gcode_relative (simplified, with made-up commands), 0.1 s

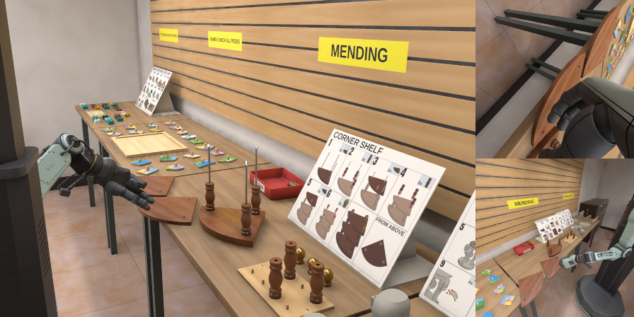R 411 -287 74, -39 -79 -48, 90 -21 -39, 41, tips 19 26 149, 31 87 150, 8 86 150, -13 49 80. Base. Camera -854 -305 576, 94 -19 -29, -20 -98 0

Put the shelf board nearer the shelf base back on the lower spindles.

G91 G1 X1.3 Y2.1 Z0.4 A-1.0 B2.5 C2.2 S41.4
